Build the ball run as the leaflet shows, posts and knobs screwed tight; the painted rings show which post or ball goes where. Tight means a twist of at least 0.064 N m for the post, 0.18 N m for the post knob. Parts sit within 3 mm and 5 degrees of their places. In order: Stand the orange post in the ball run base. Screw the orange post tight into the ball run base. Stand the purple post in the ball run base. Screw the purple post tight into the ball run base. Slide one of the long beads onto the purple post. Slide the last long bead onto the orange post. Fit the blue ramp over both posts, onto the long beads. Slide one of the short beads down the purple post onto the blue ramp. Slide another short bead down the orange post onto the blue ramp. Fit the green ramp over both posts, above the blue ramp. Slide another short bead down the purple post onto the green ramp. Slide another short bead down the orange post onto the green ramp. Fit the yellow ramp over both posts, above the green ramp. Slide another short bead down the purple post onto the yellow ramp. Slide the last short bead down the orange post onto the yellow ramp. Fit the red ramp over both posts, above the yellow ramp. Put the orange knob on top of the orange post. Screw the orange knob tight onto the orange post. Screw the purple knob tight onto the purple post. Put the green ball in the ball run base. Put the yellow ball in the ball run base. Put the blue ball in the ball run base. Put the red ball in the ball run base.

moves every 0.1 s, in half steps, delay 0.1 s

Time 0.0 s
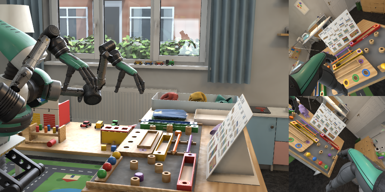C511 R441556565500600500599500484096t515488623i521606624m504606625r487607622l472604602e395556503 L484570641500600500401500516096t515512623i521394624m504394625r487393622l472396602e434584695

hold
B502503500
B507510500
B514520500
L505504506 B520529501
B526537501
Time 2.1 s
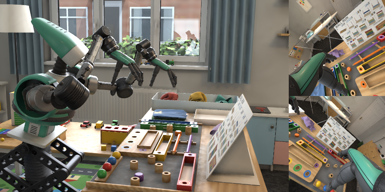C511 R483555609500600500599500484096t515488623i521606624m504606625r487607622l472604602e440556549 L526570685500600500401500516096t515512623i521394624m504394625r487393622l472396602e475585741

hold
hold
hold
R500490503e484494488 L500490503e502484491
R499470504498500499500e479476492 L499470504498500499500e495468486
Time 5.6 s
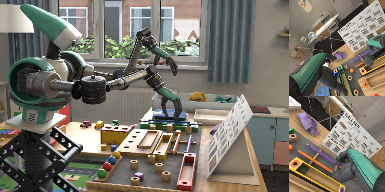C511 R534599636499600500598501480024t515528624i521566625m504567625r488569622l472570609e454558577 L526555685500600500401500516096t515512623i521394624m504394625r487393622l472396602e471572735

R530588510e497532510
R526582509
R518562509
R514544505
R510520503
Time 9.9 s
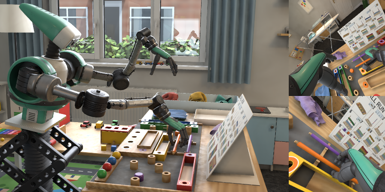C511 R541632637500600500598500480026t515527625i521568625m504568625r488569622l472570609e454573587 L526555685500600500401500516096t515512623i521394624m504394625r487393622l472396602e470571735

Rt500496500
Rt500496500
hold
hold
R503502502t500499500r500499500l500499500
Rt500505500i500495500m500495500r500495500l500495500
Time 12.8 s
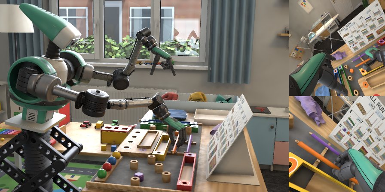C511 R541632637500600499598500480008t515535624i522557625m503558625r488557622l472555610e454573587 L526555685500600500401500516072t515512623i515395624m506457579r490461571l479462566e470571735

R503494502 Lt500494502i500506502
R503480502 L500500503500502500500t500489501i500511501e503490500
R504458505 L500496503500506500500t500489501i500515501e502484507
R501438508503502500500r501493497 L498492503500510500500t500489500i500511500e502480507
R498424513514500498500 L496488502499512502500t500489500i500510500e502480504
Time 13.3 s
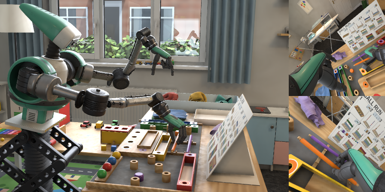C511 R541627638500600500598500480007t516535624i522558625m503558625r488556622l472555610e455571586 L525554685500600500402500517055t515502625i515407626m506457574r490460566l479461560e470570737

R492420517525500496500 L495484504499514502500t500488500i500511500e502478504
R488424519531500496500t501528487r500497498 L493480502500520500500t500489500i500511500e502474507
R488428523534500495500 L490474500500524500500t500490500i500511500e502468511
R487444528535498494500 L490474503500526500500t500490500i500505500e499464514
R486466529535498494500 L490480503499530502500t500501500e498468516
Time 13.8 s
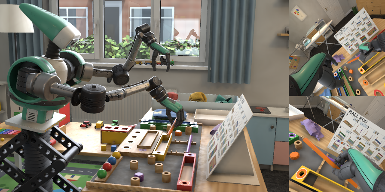C511 R538606643504598521598500480007t517536624i522558625m503557625r488555621l472555610e453567578 L523548685500600501405500533030t515486625i515424626m506457574r490460566l479461560e469565741

R482482531534500495500 L492488501499532502500t500493499i500511498m500500499r500500498l500500499e496474515
R482486531534500495500t500527488i498483493m501493497r500498499 L494496498499534502500t500499500i500502500m500500501r499500500e496480515
R483484532535498494500 L496498499498536499500t500495499i500504499m500500501r499500500e494480515
R483486532536498495500 L496504499499536502500t500499500i500496500r500500501e497488508
R484484531535498494500 L494500498497536500500l501500501
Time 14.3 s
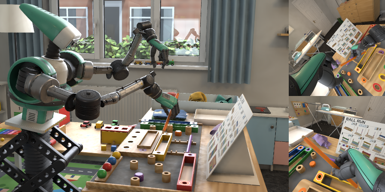C511 R533599652510586550598500481006t516536624i520558625m504557625r487555621l472555610e449572571 L520545684500600501419500559021t515479624i516431625m506457574r490460566l478461559e468559747

R482488531534500495500 L496504499499534502500
R482486531534500495500 L496502499500534500500
R480486533535498494500 L496502499500536500500
R480490533535498494500 L494504498500536500500e504492491
R482496531534500495500t499527488 L494504498500536500500e501484498
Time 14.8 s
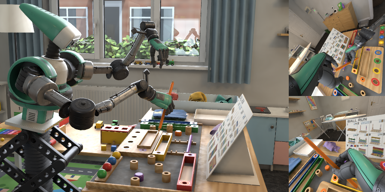C511 R527593661514563576598500482006t516536624i520558625m504557625r487555621l472555610e443583567 L518545683500600500445500584021t515478624i516428625m506457575r490460566l479461560e468559746

R483504532534500495500 L494502501499534502500e502484497
R482512534535498494500 L496504499499532502500
R484514535536498495500 L497504498500530500500e507490488
R484514535536498495500 L498502499500528500500e504484495
R482512537535500494500 L499502502499524502500e504482495
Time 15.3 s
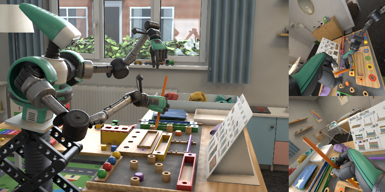C511 R522592670515536592599501483006t515536624i520558625m504557625r487556621l472555610e436596570 L516545682500600500473500596021t515478624i516428625m506457575r490460566l479461560e468556746

R478516539534500495500 L499504502499520502500
R480514537534500495500 L500502500500516500500
R482516534531500496500 L500504500500512500500
R487512528525500496500 L502502501500508500500
R491510518518500496500 L503502502500506500500e502490497
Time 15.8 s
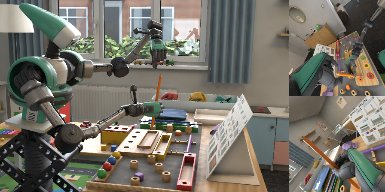C511 R516594680516506598599501484006t515536624i520558625m504557625r487556621l472555610e426610580 L515545682500600500488500599021t515478624i516428625m506457575r490460566l479461560e469555744

R497506510510500497500 Le500488500
Rt499526488
hold
hold
hold
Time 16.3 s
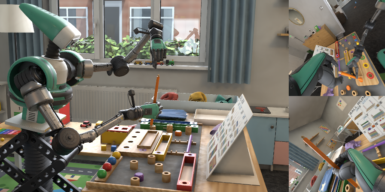C511 R515594681516500599599500484006t515536624i520558625m504557625r487556621l472555610e425612582 L515545682500600500490500599021t515478624i516428625m506457575r490460566l479461560e468554745

hold
L503504502
L505506504
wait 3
R503504502
R503506502498500499500
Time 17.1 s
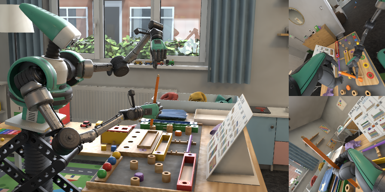C511 R515594681516500599599500484006t515536624i520558625m504557625r487556621l472555610e425612582 L515545682500600500490500599021t515478624i516428625m506457575r490460566l479461560e468554745

R503510502498500496500
R502512501496500492500
R502514501494500491500t498526489i500482493m501492496
R502514501494500491500
R503514500496500492500
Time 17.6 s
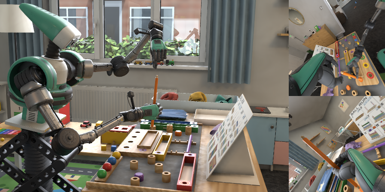C511 R515596681516502599599494484007t515536624i521558625m504557625r487556621l472555610e424612582 L515545682500600500490500599021t515478624i516428625m506457575r490460566l479461560e468554745

R503514500496500492500
R504510501496500495500t499527488i499485493r501497499
R503508502
R503504502498500499500
hold
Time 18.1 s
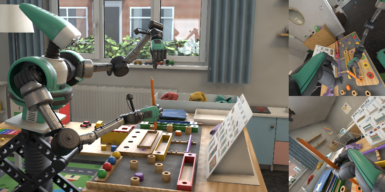C511 R515599681516504599598489484007t514535624i522556625m505557625r488557621l472555610e424612582 L515545682500600500490500599021t515478624i516428625m506457575r490460566l479461560e468554745

hold
hold
hold
R502502501
hold
Rt501527488
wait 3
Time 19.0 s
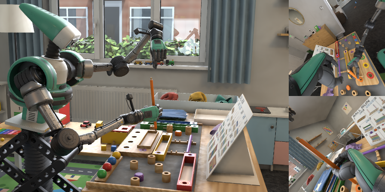C511 R515599681516505599598488484007t514535624i523556625m505557625r488558621l472555610e424612582 L515545682500600500490500599021t515478624i516428625m506457575r490460566l479461560e468554745

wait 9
Rt502527488
hold
hold
hold
R504504501499500504500
R504504501498500506500
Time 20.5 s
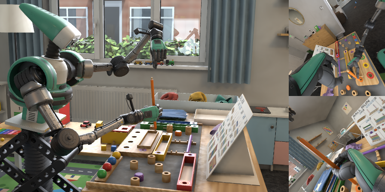C511 R515599681516505599598489484006t515536624i523557625m505557625r488557621l472555610e424612582 L515545682500600500490500599021t515478624i516428625m506457575r490460566l479461560e468554745

R503504502497500508500
R505504504497500508500
R506504502497500508500
R506504502497500508500
R503504502497500508500
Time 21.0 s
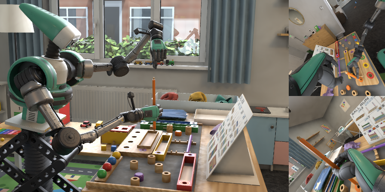C511 R515599681516508598599495485006t515536624i523557625m505557625r488557621l472555610e426611581 L515545682500600500490500599021t515478624i516428625m506457575r490460566l479461560e468554745

R503502502498500506500
hold
hold
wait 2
R502502504
R501502506
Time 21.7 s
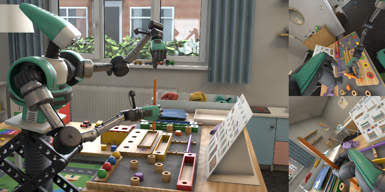C511 R515599681515510598599498485006t515536624i523557625m505557625r488557621l472555610e426610580 L515545682500600500490500599021t515478624i516428625m506457575r490460566l479461560e468554745

hold
R503504502t503527488i497484493r501496498
R503506502
R503508502
R503508502r500498500
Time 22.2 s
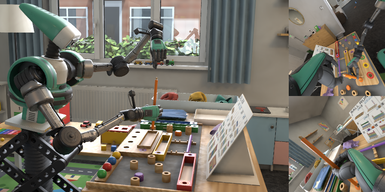C511 R515599682515510598599498485006t515536624i520557625m505557625r488556621l472555610e426610581 L515545682500600500490500599021t515478624i516428625m506457575r490460566l479461560e468554745

R503508502
R503508502
R502510501
R502512501
R504502501
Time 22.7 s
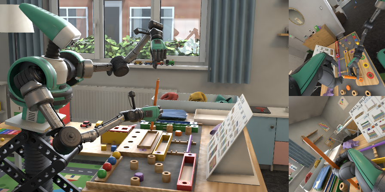C511 R515600682515509598599497485006t516536624i519558625m505557625r488556621l472555610e426611581 L515545682500600500490500599021t515478624i516428625m506457575r490460566l479461560e468554745

hold
hold
hold
Rt500526488r500497499
hold
L503506502
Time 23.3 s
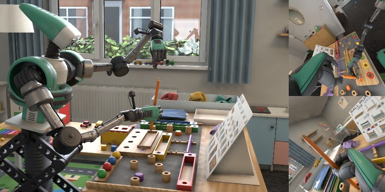C511 R515600682515510598599498485006t516536624i519558625m505557625r488556621l472555610e426611581 L515545682500600500490500599021t515478624i516428625m506457575r490460566l479461560e468554745

R502504501 L506510502
L510518503
L515530504
L518538503
L519542504
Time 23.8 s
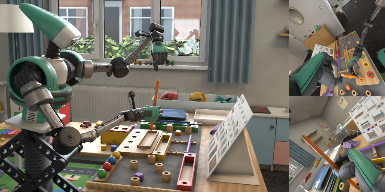C511 R515600682515510598599498485006t516536624i519558625m505557625r488556621l472555610e426611581 L517549683500600500490500599021t515478624i516428625m506457575r490460566l479461560e468555746

L519544504
L515546504
L508546503
L506544502
L506538502
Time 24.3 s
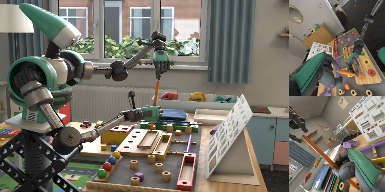C511 R515600682515510598599498485006t516536624i519558625m505557625r488556621l472555610e426611581 L520560683500600500490500599021t515478624i516428625m506457575r490460566l479461560e467561747

L506528499
L504518501
hold
Rt499526489
hold
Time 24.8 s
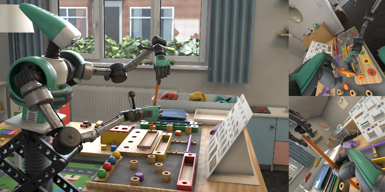C511 R515600682515510598599498485006t515536624i519558625m505557625r488556621l472555610e426611581 L520565683500600500490500599021t515478624i516428625m506457575r490460566l479461560e466564748

hold
Lt500495500i500503500
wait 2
Lt499496500i499503500
hold
Lt500496500i500503500
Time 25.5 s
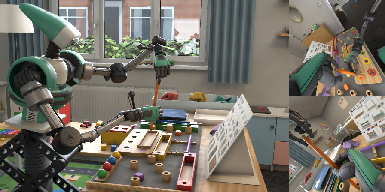C511 R515600682515510598599498485006t515536624i519558625m505557625r488556621l472555610e426611581 L520565683500600500490500599014t515473624i515431625m506457574r490460566l479461560e466564748

Lt500496500i500503500
Lt500496500i500503500
Lt500496500i500503500
Lt500496500i500504500
Lt500496500
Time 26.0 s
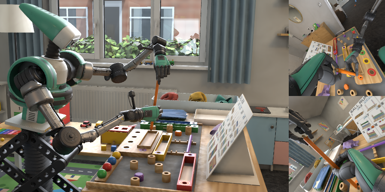C511 R515600682515510598599498485006t515536624i519558625m505557625r488556621l472555610e426611581 L520565683500600500490500599005t515466624i515436625m506457574r490460566l479461560e466564748

Lt500496500i500504500
Lt500496500i500504500
Lt500499500i500501500
Lt501495498i501504498m500500499r500500499l500500499
Lt501491496i501508497m500500497r500500497l500500497
Lt501488496i501510497
Lm500500497r500500497l501500497
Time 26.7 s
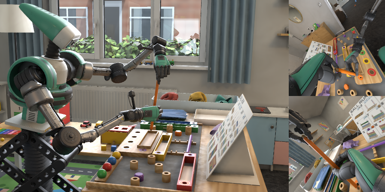C511 R515600682515510598599498485006t515536624i519557625m505557625r488556621l472555610e426611581 L520565683500600500490500599000t515463624i516440625m506456573r490460564l479461558e466564748

Lt501493498i501506498m500500497r500500497l501499497
Lt501501500i500499500m500500497r500500497
Lm500500497r500500497l500500498
Lt500506502i500499502m500500505r500500505l500501505
Lt500506502
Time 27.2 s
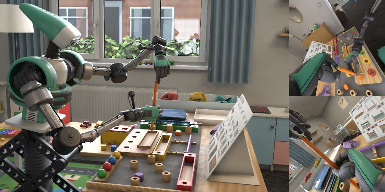C511 R515599682515510598599498485006t515535624i519557625m505557624r488556621l472555610e426611581 L520565683500600500490500599000t515458622i516443624m506456568r490460560l479460554e466564748

Rt498522491i501487495m499494497r500498499 Lt500514502i499491501m500500502r500500503l500500502
Rt497518493i501489496m499495498 Lt500512501i498487500m500500501r500499501l500500501
Rt497516494i501490496m499496498 Lt500509500i499489500
Rt497514495i500492497m500497499r500499500 Li500496500
Rt496512496 Li500501500
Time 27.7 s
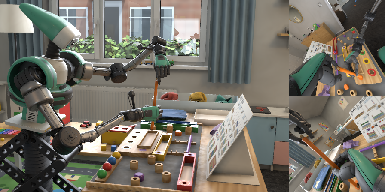C511 R515600682515510598599498485007t515535624i521557625m503557625r487556621l472555610e426611581 L520565683500600500490500599014t515473625i515432626m507457574r490460566l479461559e466564748

Rt497511496i499493498m501498499
Rr501498499
Rt504507498l501499499
Rt505504499m500499500
Rt503493503i500503501m500501501r499500501l500498500
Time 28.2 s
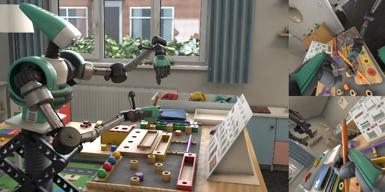C511 R515600682515510598599498485000t512544621i521552624m504555624r488555621l472555609e426611581 L520565683500600500490500599014t515474624i515432626m506457574r490460566l479461559e466564748

Rt502491503i500499501m500498501r499497501
Ri500499501m500497501
Ri500497501m500496501r500497500
Rt500502500i500501500m500501500r500498500
Rt501508498i500498498m500500499
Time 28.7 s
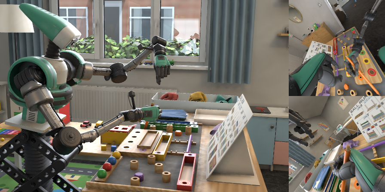C511 R515600682515510598599498485002t515536624i521552626m504553625r487552622l472553609e426611581 L520565683500600500490500599014t515474624i515432626m506457574r490460566l479461559e466564748

R502502504t501512497i500495498m500498499 Lt500506500i500494500
R501500508t501511497m500497499 L503502502t500507500
R499496514 L503500502i500495500
R499492522i499494498 L503496502500498500500
R498490526t501508497m500498499 L503494502
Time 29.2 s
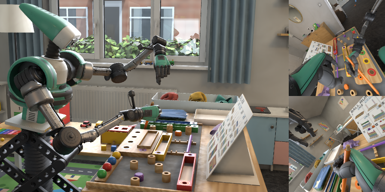C511 R515599683515510598599498485000t515543623i521552625m504551624r487551622l472553609e426611583 L520565683500600500490500599024t515480624i515426626m506457574r490460566l479461559e466564748

R498490529 L502492504500498500500
R497488530 L502490501499498502500
R498488529m500499500 L502488501499496502500
R498488529 L503484502500496500500
R500492530 L503482502500496500500
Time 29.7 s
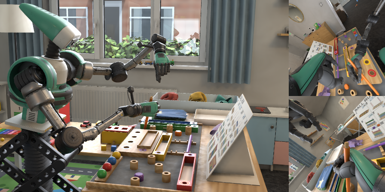C511 R513595690515510598599498485000t515543623i521552625m504551624r487551622l472553609e427612588 L520562683500600500487500599024t515481624i515426626m506457574r490460566l479461559e466563748

R499494532 L499484502502494501500
R499498532 L494488505506492502500
R497502530 L487494508510490500500
R496502532 L482498511513490500500
R494502531 L478502513514488501500
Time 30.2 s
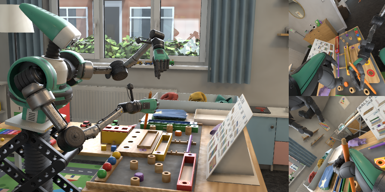C511 R512593698515510598599498485000t515543623i521552625m504551625r487551622l472553609e427614597 L517557684500600505480495598024t515481624i515426626m506457574r490460566l479461559e466560749

R493502532 L479502514513488502500
R495504534 L482502511513490502500
R498506533 L484502511512490501500
R499510532e493504512 L486502509509492502500
R496514532e496502509 L486502509509492502500e498482506
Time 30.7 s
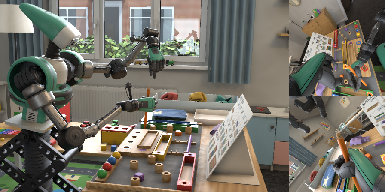C511 R510593706515510598599498485000t515543623i521552625m504551625r487551622l472553609e426615605 L512557687498599517470484594024t515481624i515426626m506457574r490460566l479461559e465558751

R497516530e499502504 L490502507509494502500e498478506
R497516530e500500503 L490502507506494502500e498480506
R498516529e500500503 L492502507504496501500e499486502
R500514527e496500505 L496500505504496501500
R499514522e496502502 L498504503
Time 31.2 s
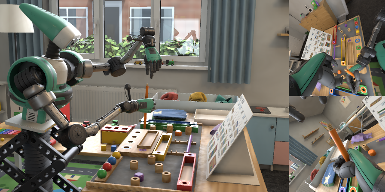C511 R509596713515510598599498485000t515543623i521552625m504551625r487551622l472553609e427614608 L508557689496597522466478591024t515481624i515426626m506457574r490460566l479461559e463555754

R502512514e498502496 L499504502
R502506507e499502492 L500504503
R502504504
hold
hold
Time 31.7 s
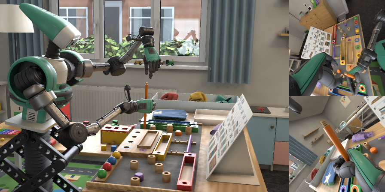C511 R509598716515510598599498485000t515543623i521552625m504551625r487551622l472553609e427613610 L507557689496597523465477591024t515481624i515426626m506457574r490460566l479461559e463555754

Lt500499500i500501500
L503508502i500502500
L502514504502500501500t500494499i500506499m500500499r500500499l500500499
L500522507t500498500i500503500m500500501r499500500l500500501
L498528509501498498500t500499500i500502500l500500501
L498534509t500495499i500505499m500500499r500500499l500500499
